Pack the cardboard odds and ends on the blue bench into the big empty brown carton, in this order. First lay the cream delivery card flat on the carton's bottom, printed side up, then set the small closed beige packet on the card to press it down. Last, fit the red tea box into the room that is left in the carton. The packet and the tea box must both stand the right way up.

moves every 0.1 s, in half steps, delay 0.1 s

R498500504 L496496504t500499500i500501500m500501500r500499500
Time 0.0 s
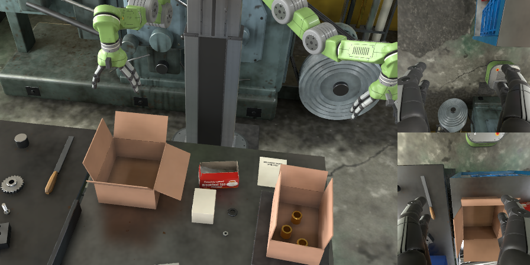C544 R429740560498600501599502487126t518426647i518574647m482574647r482426647e452706628 L658763542499600501402499518126t518574647i518426647m482426647r482574647e613720602

R505502488498484502500 L480496498500518500500t500494500i500506500m500506500r500494500
R517504466495460506500 L453498489500546500500t500488500i500512500m500512500r500488500
R525506450493444507500 L434498480500566500500t500489500i500512500m500512500r500488500
R526510442493436507500 L424496473500576500500t500491500i500511500m500511500r500489500
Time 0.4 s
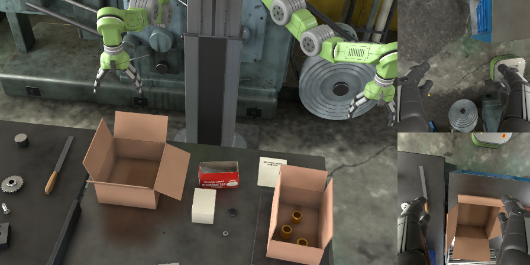C544 R432741552495600497599506513126t518426647i518574647m482574647r482426647e454707624 L649763539499600501412499547110t518563647i518437647m482437647r482563647e609724601

R528512440493432507500 L420496472500580500500t500494500i500511500m500511500r500489500
R528512440491432509500 L418498474500582500500t500495500i500511500m500511500r500489500
R526516440489432509500 L418498476500582500500t500495500i500511500m500511500r500489500
R524522440489432507500 L420496476502582500500t500493500i500511500m500511500r500489500
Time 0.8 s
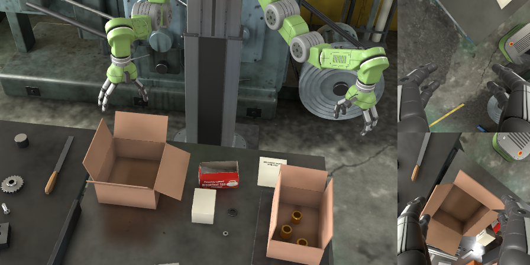C544 R438744536492599490580513559126t518426647i518574647m482574647r482426647e457709616 L631763532501600501455500589090t518556647i518450647m482450647r482550647e599727598

R520532438491434507500 L422496478502582500500t500492500i500511500m500511500r500489500
R520540434491434509500 L420496478500582502500t500491500i500512500m500512500r500488500
R516544433489434507500 L420498478500582502500t500491500i500512500m500512500r500488500
R512542435489440507500 L424498481500582500500t500491500i500506500m500506500r500495500
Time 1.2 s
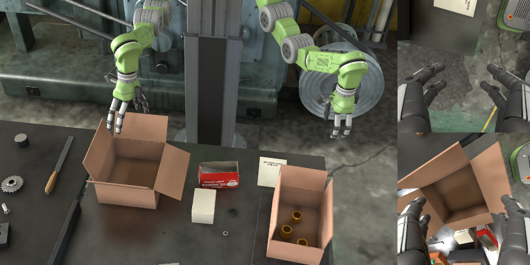C544 R443751522493598483546518587126t518426647i518574647m482574647r482426647e458710610 L617763528501600501508499600069t518547647i518462647m482462647r482538647e593727596

R508534442491450505500 L423496485500582500500t500492500i500505500m500505500r500495500
R506524456492462503500 L421496488500582500500t500490500i500504500m500504500r500496500
R504514474494478501500 L421494490500582500500t500496499i500508498m500508498r500492498
R503506492496492502500 L420494494500582500500t500484496i500526492m500526492r500474492
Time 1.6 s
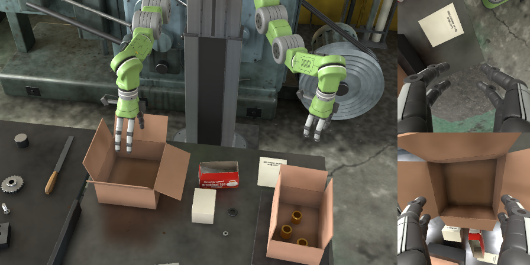C544 R447758508497597477513523596126t518426647i518574647m482574647r482426647e458708602 L598763524502600500571499570049t518535647i518470647m482470647r482531647e582726594

R500498502 L420496494502582500500t500496500i500499500m500499500r500499500
L418498492502582500500t500491499i500507499m500507499r500492499
R498498504498500500500 L420498492500578502500t500504502i500487504m500487504r500513504
L424496495500574502500
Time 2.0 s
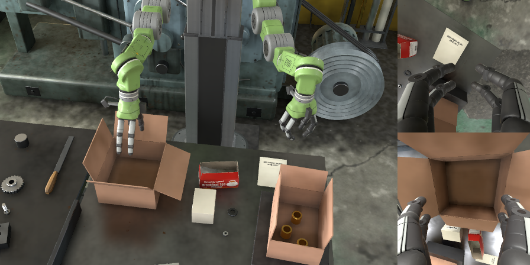C544 R447758508497597476512524596126t518426647i518574647m482574647r482426647e458708602 L582763522501600500599499516032t518526646i518478645m482478645r482521645e573724593

L436496496500562500500
L454498498500546500500i500496500m500496500r500504500
L472500501500526500500
R501498506 L490498503498510500500
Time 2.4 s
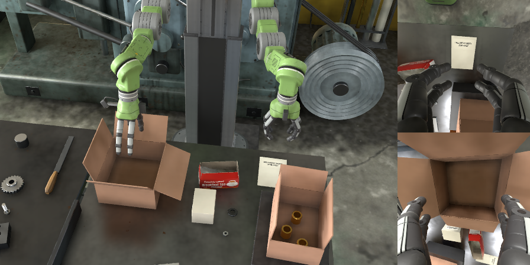C544 R446758508497597476512524596126t518426647i518574647m482574647r482426647e458708602 L571763520501600500598498480045t518530647i518470647m482470647r482530647e568722593

hold
hold
L500498504
hold
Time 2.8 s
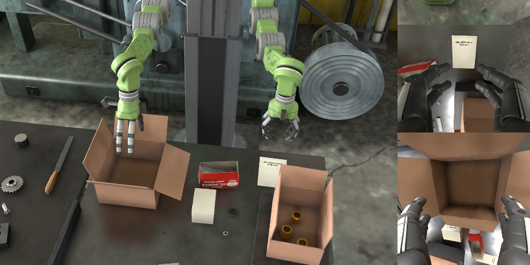C544 R447758508497597476512525596126t518426647i518574647m482574647r482426647e458709603 L571763520501600499598499479045t518530647i518469647m482469647r482530647e567723593

hold
R497498508
hold
hold
hold
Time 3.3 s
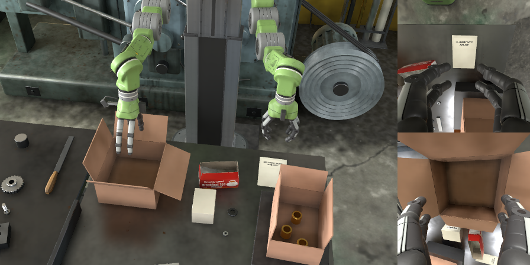C544 R446758508497597476512525596126t518426647i518574647m482574647r482426647e458709603 L571763520501600499598498479045t518530647i518469647m482469647r482530647e567723593

hold
R500506504e498504496 L500506504e500506496
R500518504e498516496 L500518504e500518496
R500532504e498530496 L500532504e500532496
R500544504e498538496 L500542504e500542496
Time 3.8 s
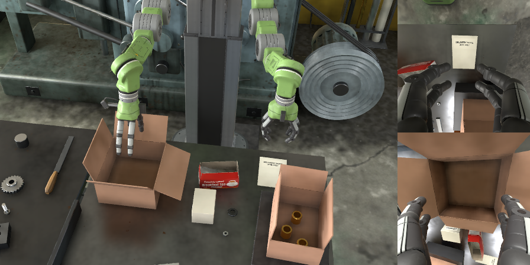C544 R446761508497597476512525596126t518426647i518574647m482574647r482426647e458713603 L571766520501600499598499479045t518530647i518469647m482469647r482530647e567727593

R500554504e498546496 L500552504e500548496
R500550504e498546496 L500550504e500548496
R499544506e498544496 L500544504e500546496
R499538506e498540496 L499538506e500542496
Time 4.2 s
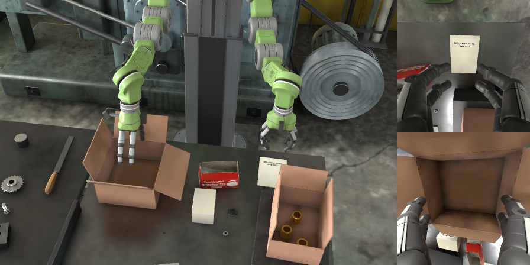C544 R446773508497597476512524596126t518426647i518574647m482574647r482426647e458724603 L571778520501600499598499479045t518530647i518469647m482469647r482530647e567738593

R499538506e498538496 L499538506e500540496
R500540504e498536496 L500540504e500540496
R500540504e499536494 L500540504e500538496
R502536504e498536496 L500536504e500536496
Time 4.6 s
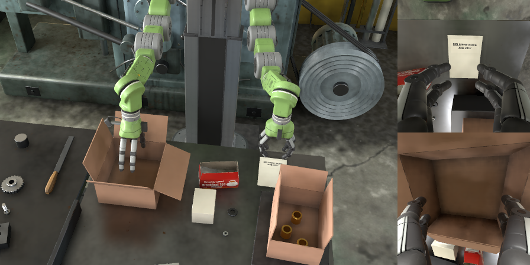C544 R446782508497597476512524596126t518426647i518574647m482574647r482426647e458733603 L571787520501600499598498479045t518530647i518469647m482469647r482530647e567747593

R500532504e498534496 L500532504e500534496
R500536504e498534496 L500534504e500536496
R500534504e498532496 L500534504e500536496
R500528504e498528496 L500526504e501530494
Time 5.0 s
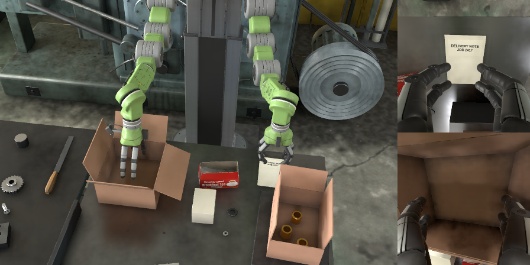C544 R446790508497597476512525596126t518426647i518574647m482574647r482426647e458741603 L571795520501600499598499479045t518530647i518469647m482469647r482530647e567755593

R500516504e498520496 L500514504e499520494
hold
hold
hold
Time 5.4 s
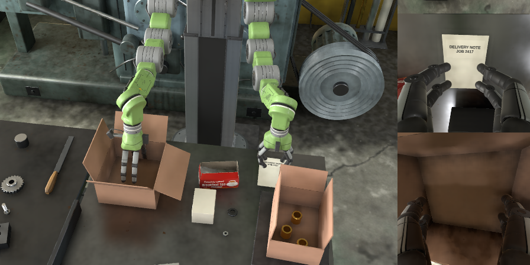C544 R446793508497597476512525596126t518426647i518574647m482574647r482426647e458744603 L571798520501600499598498479045t518530647i518469647m482469647r482530647e567758593

hold
hold
R501500512 L502520504
R502500522 L504540504
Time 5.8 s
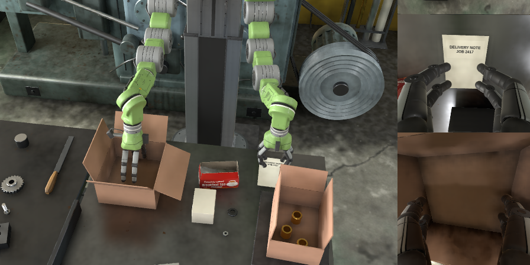C544 R446793508497597476512525596126t518426647i518574647m482574647r482426647e458745603 L571798520501600499598498479045t518530647i518469647m482469647r482530647e568759593

R503500530 L504542504
R505498537 L500532504
R506500543 L500526504
R506500547 L497520508
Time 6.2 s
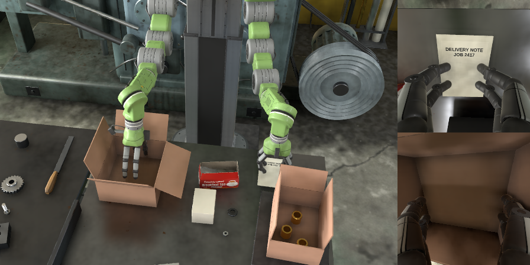C544 R447793515496597475512525596126t518426647i518574647m482574647r482426647e459751610 L572807520501600499598499479045t518530647i518469647m482469647r482530647e568764594

R505500549 L490512525
R505500549 L478508546
R505500549 L464508559
R506502547 L454506564
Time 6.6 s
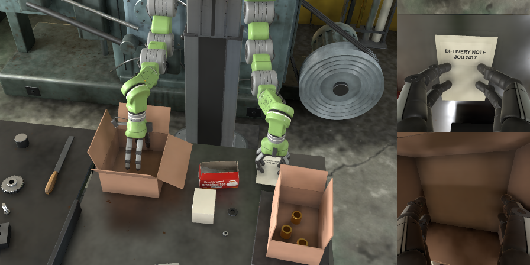C544 R449793525497597475512525596126t518426647i518574647m482574647r482426647e460757618 L569809526501600498598498479044t518531647i518471646m482470646r482531646e566770600

R506502545 L442508559i500498501
R506502541 L433508548m500499501
R505500535 L425508533i500498501
R503498528 L419508522i500497501
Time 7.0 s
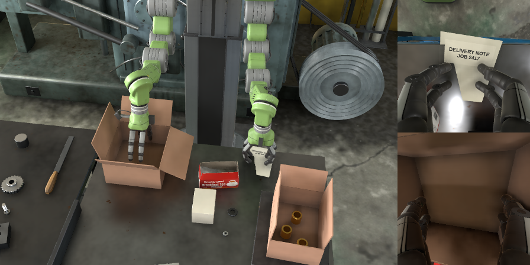C544 R450793534497597475512525596126t518426647i518574647m482574647r482426647e461761625 L556809537502600498598498479044t518532647i518472646m482470646r482530646e559773608

R502500516 L416508516
L416508512t500498499i500497501
R501496494 L419510510i500499500m500497500
R499492488 L424510513t500498499
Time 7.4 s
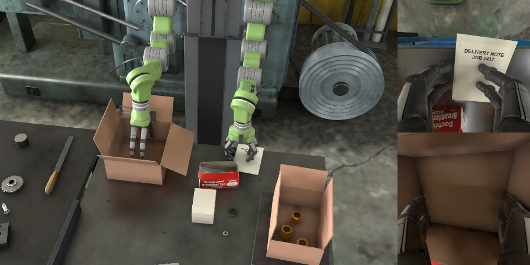C544 R450793537497597475512525596126t518426647i518574647m482574647r482426647e461761626 L539809539502600498598498479044t518531646i518471646m482471646r482532646e551773609

L434508514t500499500i500497501m500496500
L443508513t500500501i500496501r500496501
L452508514t500501501
L463508512i500495501r500494500
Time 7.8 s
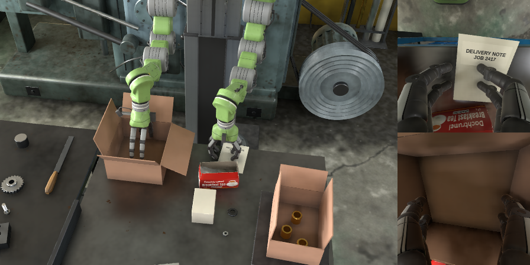C544 R450793535497597476512525596126t518426647i518574647m482574647r482426647e461760625 L526809541502600498598497479043t518530646i518471646m482468646r482535647e546772609

L477508510m500501500
Li500496501r500491500
hold
Lr500494500
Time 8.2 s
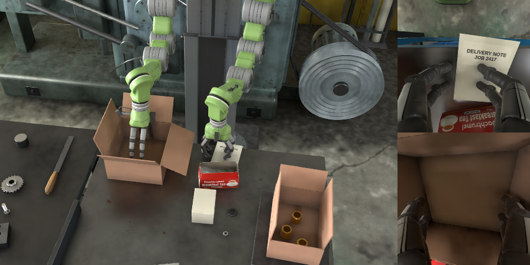C544 R450793535497597476512525596126t518426647i518574647m482574647r482426647e461760625 L522809542502600498598497479044t518531647i518470646m482468646r482532647e544772609

Li500496501r500494500
Li500496501
R500500500 Lr500494500
R500500498
hold
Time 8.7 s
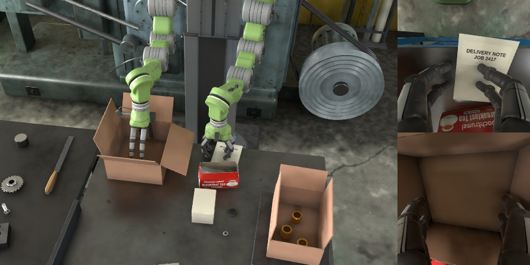C544 R450793535497597476512525596126t518426647i518574647m482574647r482426647e461760625 L522809542502600498598498479045t518531647i518470647m482469646r482531647e544772609

Li500496501
Lr500494499
hold
hold
Lr500499500
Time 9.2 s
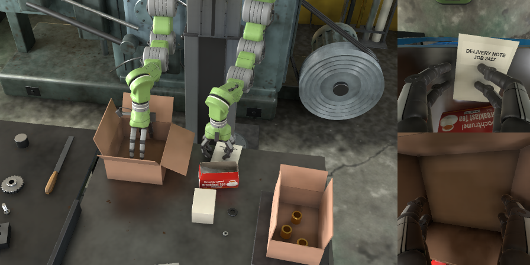C544 R450793535497597476512525596126t518426647i518574647m482574647r482426647e461760625 L522809542502600498598498479045t518531647i518470646m482469646r482526646e544772609

Lt500499500i500495501r500504501
hold
Lr500505500
Lt500498499r500506500
hold
Lr500504501
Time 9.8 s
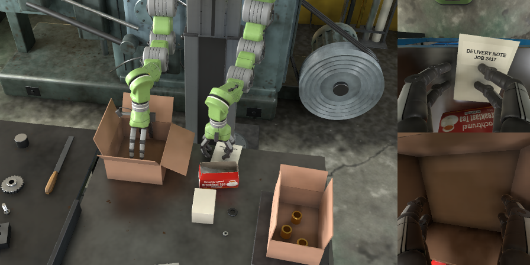C544 R450793535497597476512525596126t518426647i518574647m482574647r482426647e461760625 L522809542501600499598498479045t518531646i518470646m482469646r482530646e544772609

Lt500498500r500504501
R500488502 L502496504t500500501
R500466502 L506476503r500504502
R502438500500498500500 L518448498500498500500i500498501r500501501
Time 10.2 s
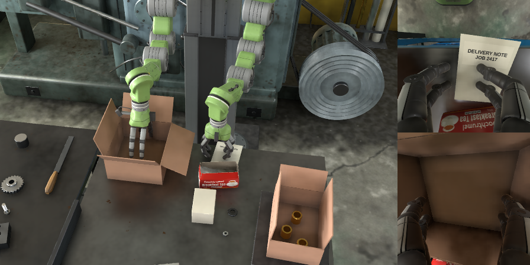C544 R450790535497597476512525596126t518426647i518574647m482574647r482426647e461758625 L522807542501600499598498479048t518530647i518466647m482469646r482533647e545770609

R508410501502494500500 L535424491500494500500i500502499r500498500
R536412501502480502500t500506500i500495500m500495500r500505500 L557420487500502500500t500507500i500498499m500494500r500503499
R578444501506458505500t500511500i500489500m500489500r500511500 L578428487500522500500t500512500i500492499m500489500r500510499
R609476498510442505500t500511500i500489500m500489500r500511500 L590446486500540500500t500516500i500485500m500484501r500515500
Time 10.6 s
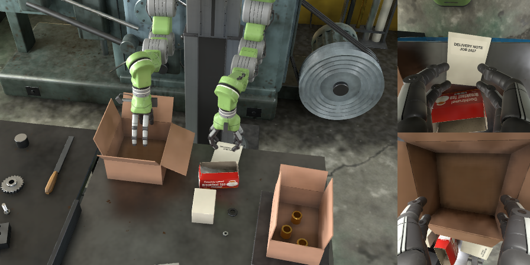C544 R459774534499597478496522597120t518432647i518568647m482568647r482432647e464746622 L534791539501600499597499474056t518536647i518464647m482465646r482536647e550755608

R621492498509438507500t500508500 L594466485500552500500t500517500i500482500m500482500r500518500
R623502500507436507500t500507502i500487503m500487503r500513503e552486477 L596478487500558500500t500518500i500482500m500481500r500518500
R620504503508436505500t500496500i500499500m500499500r500501500 L597478493500560500500t500518500i500482500m500481500r500519500
R616502505508438505500t500499499i500499499m500499499r500501499e553488475 L597476499500558498500t500517500i500482500m500481500r500518500e522482498
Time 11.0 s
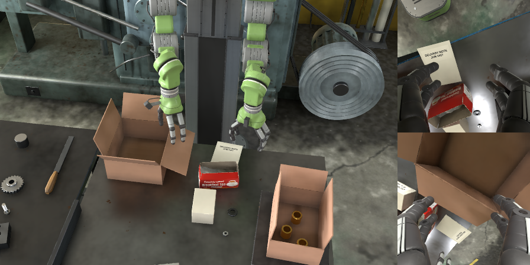C544 R488774533503599485449514585100t518440648i518556649m482556649r482443649e475741618 L555785535500600499577499437100t518558647i518442647m482442647r482558647e560746607

R616504509508438505500t500500498 L598476503500554498500t500517499i500484499m500484499r500516499
R618502507508436505500t500509501i500489501m500489501r500511501e561488468 L592476503500546500500t500510499
R622502504508436505500t500524501i500466499m500466499r500534499e566478466 L580480504500538500500r500505500e522486496
R616516501508440505500t500500499i500502500m500502500r500498500e565482468 L562484504500530498500i500498500m500499500
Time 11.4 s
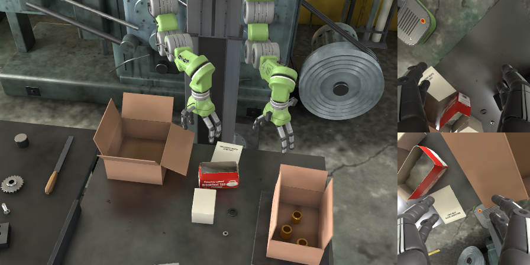C544 R516775535503600494415506552083t518448648i518547648m482547648r482453648e489736612 L576781535499600499550499414126t518574646i518427646m482426646r482574646e569742607

R602536502508446503500t500493498e561500470 L544488506500522498500
R574558503504460500500t500487499e544520482 L525492506500512498500
R534574503500480500500i500509498m500509498
R506570503i500503499m500503499r500497499
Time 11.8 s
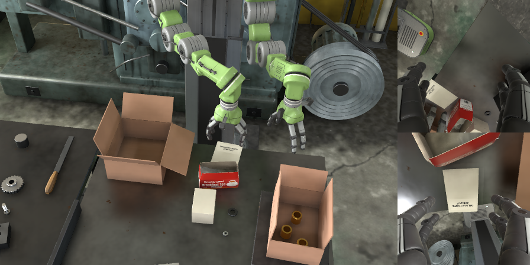C544 R534787536501600500403501524101t518441647i518558647m482558647r482442647e499739608 L583779535500600499541499409126t518574646i518426646m482426646r482574647e572740607

R498556504
R498532504 L498498504
R498512504
hold
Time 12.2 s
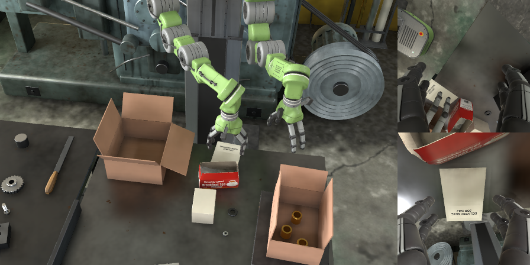C544 R534795536502600500403502525102t518441647i518559647m482559647r482441647e499744608 L582779535500600499541499409126t518574646i518426646m482426646r482574647e572740607

hold
hold
hold
hold
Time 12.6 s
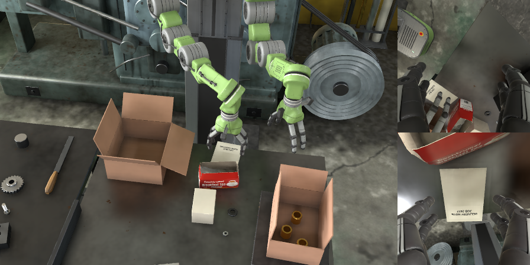C544 R534795536502600499403502525102t518441647i518559647m482559647r482441647e499745609 L583779535500600499541499409126t518574646i518426646m482426646r482574647e572740607

R495498506 L496496504
L495496506
R495498506
L498498504
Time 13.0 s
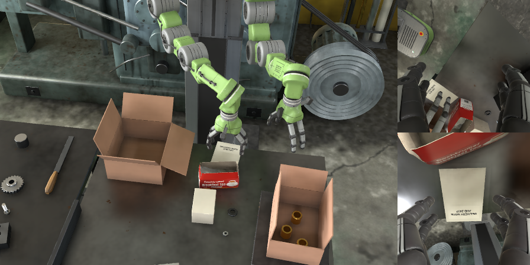C544 R534795537502600499403502525102t518441647i518559647m482559647r482441647e498745609 L582779535500600499541499409126t518574646i518426646m482426646r482574647e571740608

hold
hold
R499514506
R499536508
R499540510500498500500
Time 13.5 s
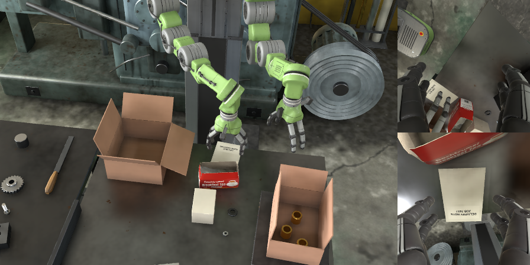C544 R534798537502600499403502525102t518441647i518559647m482559647r482441647e498748609 L582779535500600499541499409126t518574646i518426646m482426646r482574647e571740607

R501530508
R499524506
R498518504t500504500i500499500m500499500r500501500
R498512504t500509500i500493500m500493500r500507500
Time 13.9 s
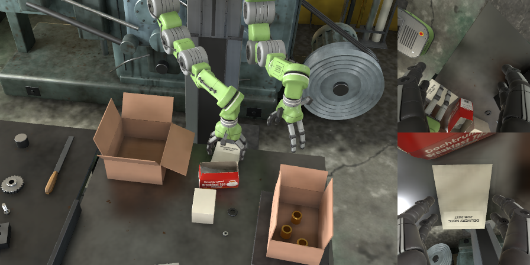C544 R534805538502600499403502524102t518441647i518559647m482559647r482441647e498752610 L582779535500600499541499409126t518574646i518426646m482426646r482574647e571740607

R496506504t500513500i500488500m500488500r500512500
Rt500509500i500488500m500488500r500512500
Rt500505500i500490499m500489499r500511499
Rt500503500i500495500m500495500r500505500
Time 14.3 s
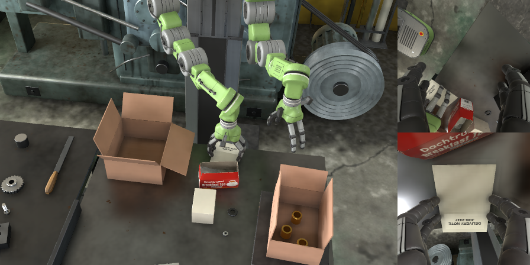C544 R534806538502600499403502524079t518453647i518548647m482548647r482451647e498752610 L582779536500600499541499409126t518574646i518426646m482426646r482574647e571740607

Rt500504498i500500501m500499500r500501500
Rt500496500i500494500m500494500r500507500
Ri500493500m500492500r500508500
Rt500496501
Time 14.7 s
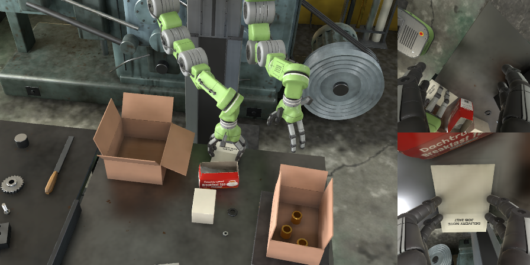C544 R534806538502600499403502524077t518455646i518548647m482548646r482451646e498752610 L582779535500600499541499409126t518574646i518426646m482426646r482574647e571740607

R498496504i500493500m500493500
R500486504
R500476504
R498472504
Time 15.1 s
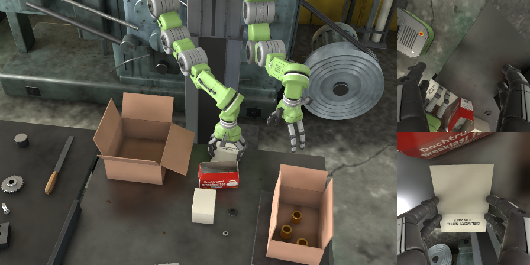C544 R534805538502600499403502524080t518450647i518547647m482546646r482450646e498752610 L582779535500600499541499409126t518574646i518426646m482426646r482574647e571740607

R496468504
R496466504
R498476504
hold
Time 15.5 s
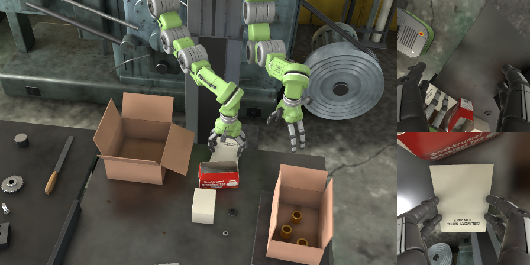C544 R534798538502600499403502524080t518450647i518547647m482546646r482450646e498748610 L582779535500600499541499409126t518574646i518426646m482426646r482574647e571740607

hold
hold
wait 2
R500498504
hold
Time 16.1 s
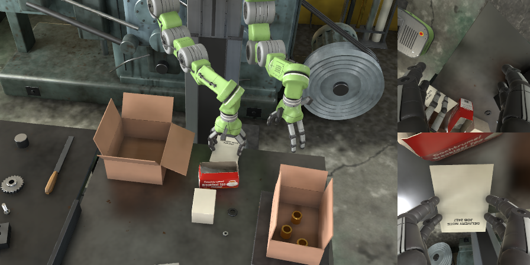C544 R534798538502600499403502524080t518450647i518547647m482546646r482450646e498748610 L582779535500600499541499409126t518574646i518426646m482426646r482574647e571740607

hold
hold
R486480501500504500500
R474462498500508500500
R468452495500508498500
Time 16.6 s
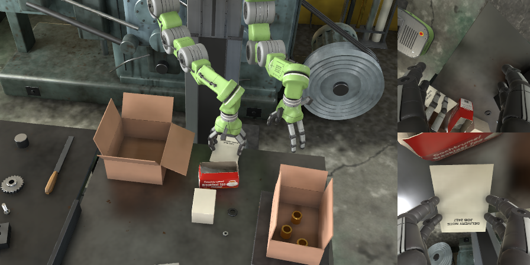C544 R532795537502600499403502526080t518450647i518547647m482546646r482450646e497745609 L582779535500600499541499409126t518574646i518426646m482426646r482574647e571740607

R464450497500508500500
R462452498500512500500
R460460500500516500500
R450468497500520500500
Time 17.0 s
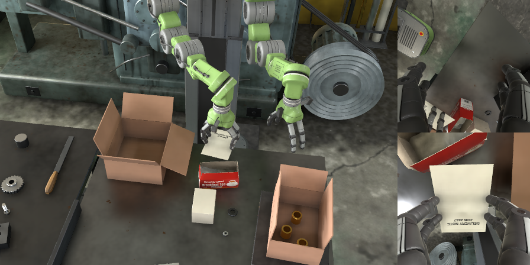C544 R526786536502600499405503532080t518450647i518546647m482546646r482450646e494741609 L582779535500600499541499409126t518574646i518426646m482426646r482574647e571740607

R440472496500526500500
R424474495502534500500
R414476494502540500500
R412480492500542500500
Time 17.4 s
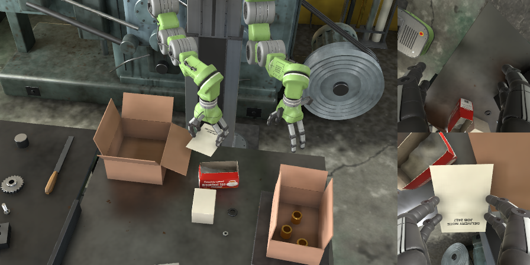C544 R510779533502600499416503554080t518450647i518546647m482546646r482450646e485738608 L582779535500600499541499409126t518574646i518426646m482426646r482574647e571740607

R414484492500542502500
R418488492502542502500
R423490491500544500500
R425492491500544500500
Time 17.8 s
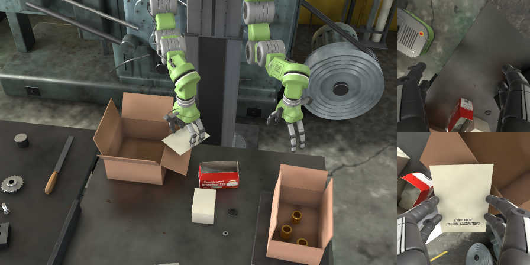C544 R491776530502600498438502578080t518450647i518546647m482546646r482450646e476738607 L582779535500600499541499409126t518574646i518426646m482426646r482574647e572740607

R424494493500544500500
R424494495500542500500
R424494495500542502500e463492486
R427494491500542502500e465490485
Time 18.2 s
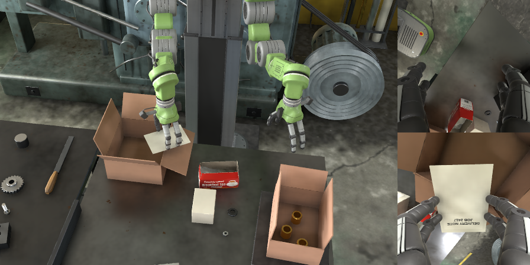C544 R475775528501600498463502593080t518450647i518546647m482546646r482450646e470738606 L582779535500600499541499409126t518574646i518426646m482426646r482574647e572740607

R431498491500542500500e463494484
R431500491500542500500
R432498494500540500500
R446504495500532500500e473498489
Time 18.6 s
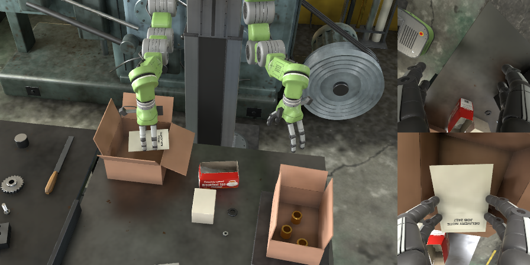C544 R456775525500600498499502600080t518450647i518546647m482546646r482450646e461736602 L582779535500600499541499409126t518574646i518426646m482426646r482574647e572740608

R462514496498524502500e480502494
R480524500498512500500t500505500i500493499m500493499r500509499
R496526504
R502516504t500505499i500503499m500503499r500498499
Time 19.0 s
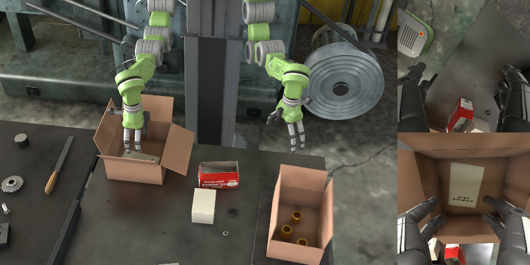C544 R449779524501600498513502599070t518453647i518539646m482539646r482461646e458738602 L582779535500600499541499409126t518574646i518426646m482426646r482574647e572740608

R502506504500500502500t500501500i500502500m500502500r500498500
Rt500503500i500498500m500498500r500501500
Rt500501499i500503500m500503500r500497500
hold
